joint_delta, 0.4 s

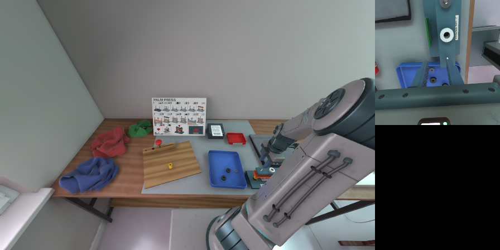R joints 56 19 19 124 -9 39 -120, 368 -254 961, 0 0 -100, -100 1 0, 34. Torso joints 535. Base. Head 0 42. Camera 7 150 1553, 74 0 -67, 0 -100 0

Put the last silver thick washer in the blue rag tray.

R576553476411494535397500 B500500500
